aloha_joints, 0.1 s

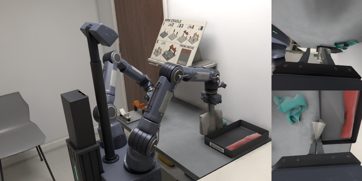R joints -27 40 -24 73 -3 72 8, 549 -147 159, 0 3 -100, 0 -100 -3, 3. L joints 17 30 -4 97 36 70 52, 453 193 118, 0 -81 -59, 100 0 0, 44. Torso joints 430. Base. Camera -540 -1269 913, 46 82 -35, 85 -52 -11
[0.301, 0.518, -0.069, 1.701, 0.623, 1.229, 0.902, 0.40, -0.465, 0.691, -0.421, 1.282, -0.056, 1.253, 0.140, 0.03, 0.430, 0.000, 0.000, 0.000]

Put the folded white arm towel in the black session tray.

[0.301, 0.518, -0.069, 1.700, 0.623, 1.229, 0.902, 0.40, -0.424, 0.679, -0.414, 1.279, -0.042, 1.250, 0.099, 0.00, 0.430, 0.000, 0.000, 0.000]
